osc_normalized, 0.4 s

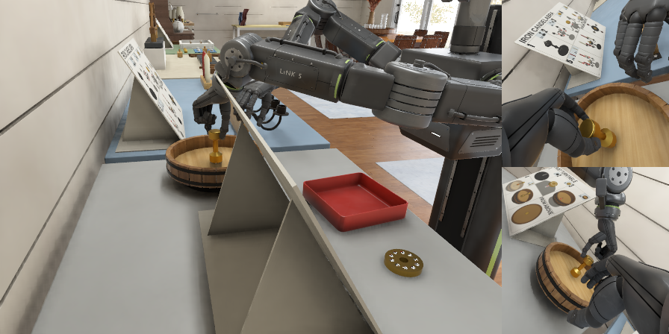R 549 -90 107, 27 21 -94, 74 58 34, 44, tips 13 11 105, 18 67 106, 4 67 105, -11 68 102, -23 70 92. L 655 -7 111, 0 0 -100, -57 82 0, 16, tips 13 -19 105, 13 -59 106, 6 -37 63, -9 -34 55, -18 -33 50. Base. Camera 758 753 366, -22 -89 -41, -97 23 1

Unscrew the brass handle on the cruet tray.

[0.000, 0.000, 0.000, 0.000, 0.000, 0.000, -0.09, 0.000, 0.000, 0.000, 0.000, 0.000, 0.000, 0.000, 0.000, 0.000, 0.000, 0.000, 0.000, 0.000, 0.000, 0.000, 0.006, 0.004, -0.005, 0.001, 0.001, 0.320, 1.00, 0.009, -0.087, -0.028, 0.015, 0.096, -0.029, 0.000, 0.000, -0.016, 0.000, -0.002, -0.016, 0.001, 0.001, -0.007, 0.000, 0.000, 0.000]
